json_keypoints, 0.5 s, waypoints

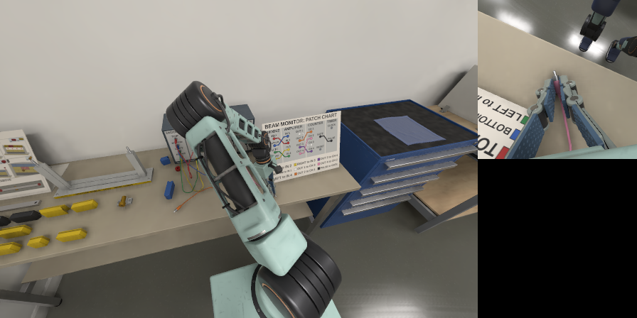R 398 -145 24, -29 -22 -93, -62 79 0, 10. Base. Head -14 46. Camera -2 115 707, 68 -17 -72, -25 -97 0
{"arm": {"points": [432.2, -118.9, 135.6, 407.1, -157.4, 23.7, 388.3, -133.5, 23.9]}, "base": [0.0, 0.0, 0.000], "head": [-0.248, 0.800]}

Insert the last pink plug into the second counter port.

{"arm": {"points": [428.8, -103.1, 263.4, 412.1, -133.7, 148.1, 396.8, -120.3, 148.6]}, "base": [0.2, 0.0, 0.000], "head": [-0.248, 0.799]}
